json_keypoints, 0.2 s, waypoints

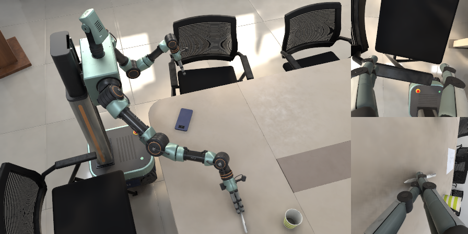R 545 -803 6, 15 -71 -69, -1 -69 72, 0, tips 0 22 143, 12 23 158, -12 23 157. L 542 236 -29, 25 0 -97, 0 -100 0, 126, tips 0 75 145, 12 -74 147, -12 -74 147. Camera 170 -1320 1477, 12 60 -79, 97 -25 -4
{"right": {"points": [527.2, -717.1, 88.5, 545.3, -795.7, -1.0, 545.0, -809.5, 13.4], "thumb": [0.0, 22.2, 142.9], "index": [11.5, 22.6, 157.7], "middle": [-11.5, 22.6, 157.5]}, "left": {"points": [511.0, 236.0, 87.2, 541.6, 163.0, -28.9, 541.7, 309.1, -28.8], "thumb": [0.0, 75.1, 145.4], "index": [11.5, -74.1, 146.5], "middle": [-11.5, -74.1, 146.5]}}

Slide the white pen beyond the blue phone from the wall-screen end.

{"right": {"points": [519.5, -686.1, 91.9, 535.2, -760.0, -1.8, 535.3, -774.6, 11.9], "thumb": [0.0, 39.2, 131.0], "index": [11.5, 11.6, 155.7], "middle": [-11.5, 9.3, 155.5]}, "left": {"points": [510.9, 236.6, 87.2, 541.6, 163.6, -28.9, 541.6, 309.7, -28.7]}}
